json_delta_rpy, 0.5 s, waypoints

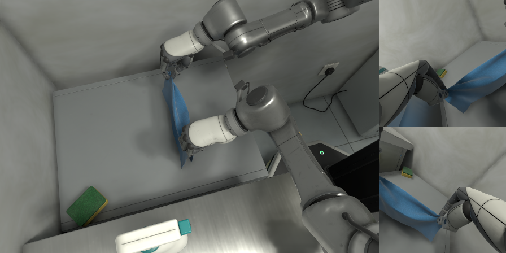R 598 -423 844, 27 0 -96, 96 0 27, 0, tips 18 44 133, 18 59 134, 7 48 67, -11 47 60. L 600 -190 845, 27 0 -96, -96 1 -26, 0, tips 18 -44 133, 18 -59 134, 7 -48 68, -11 -46 61. Camera 666 41 1504, -11 -40 -91, -97 26 1

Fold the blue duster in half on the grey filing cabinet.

{"right": {"position": {"x": -57.2, "y": -3.9, "z": -27.8}, "rotation": {"roll": 1.6, "pitch": -5.0, "yaw": 0.4}, "thumb": {"thumb_x": 3.0, "thumb_y": 25.0, "thumb_z": -12.0}, "index": {"index_x": 4.1, "index_y": -25.4, "index_z": -12.9}, "middle": {"middle_x": -0.1, "middle_y": -0.8, "middle_z": 0.8}, "ring": {"ring_x": 0.0, "ring_y": 0.1, "ring_z": 0.0}}, "left": {"position": {"x": -57.2, "y": -4.9, "z": -27.6}, "rotation": {"roll": 1.6, "pitch": -4.8, "yaw": 0.3}, "thumb": {"thumb_x": 3.0, "thumb_y": -25.7, "thumb_z": -12.1}, "index": {"index_x": 5.0, "index_y": 24.3, "index_z": -12.3}, "middle": {"middle_x": 0.0, "middle_y": 0.0, "middle_z": -0.1}, "ring": {"ring_x": 0.0, "ring_y": 0.0, "ring_z": -0.1}}}
